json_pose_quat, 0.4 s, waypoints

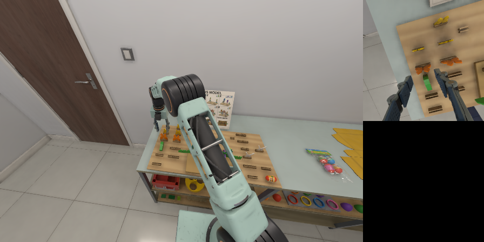R 544 340 137, 1 0 -100, -2 -100 0, 57. Base. Camera 2 145 735, 73 9 -68, 12 -99 0
{"arm": {"position": [0.544, 0.340, 0.137], "rotation": [0.000, -1.000, 0.012, -0.004], "gripper": 0.057}, "base": [0.000, 0.000, 0.000]}

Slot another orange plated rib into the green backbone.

{"arm": {"position": [0.545, 0.341, 0.089], "rotation": [0.001, -1.000, 0.007, -0.004]}}
